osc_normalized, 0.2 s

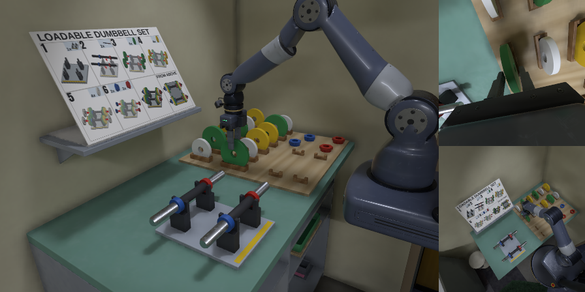R 584 -22 107, 0 0 -100, 0 -100 0, 33. Base. Camera 29 863 517, 53 -76 -37, -83 -56 -3

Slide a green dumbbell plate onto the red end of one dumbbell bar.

[-0.002, -0.002, -0.015, -0.008, 0.010, 0.000, 0.35, 0.000, 0.000, 0.000]
